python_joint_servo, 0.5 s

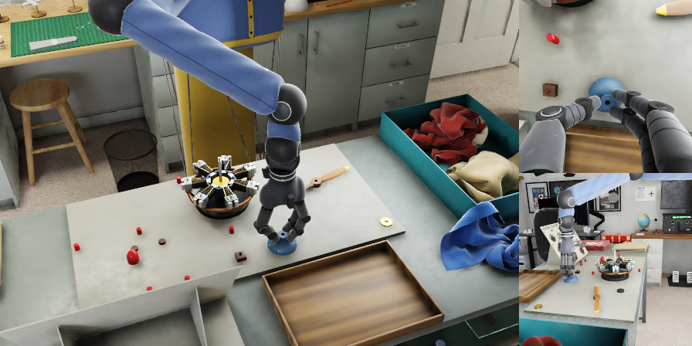R joints 97 21 -118 75 -67 13 51, 910 -133 56, 0 0 -100, -9 100 0, 15, tips 0 -19 175, 15 20 177, -15 17 176. Torso joints 730. Base. Camera 1808 -508 1014, -74 26 -62, 35 94 -1
arm.servo_j([1.701, 0.361, -2.053, 1.316, -1.171, 0.222, 0.886])
arm.gripper.move(0.015)
arm.move_thumb(0.000, -0.019, 0.175)
arm.move_index(0.015, 0.020, 0.177)
arm.move_middle(-0.015, 0.017, 0.176)
torso.move(0.730)
base.move(0.000, 0.000, 0.000)

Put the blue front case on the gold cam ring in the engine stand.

arm.servo_j([1.806, 0.458, -2.029, 1.513, -1.218, 0.226, 0.972])
arm.gripper.move(0.000)
arm.move_thumb(0.000, 0.002, 0.166)
arm.move_index(0.015, 0.002, 0.170)
arm.move_middle(-0.015, 0.003, 0.171)
torso.move(0.729)
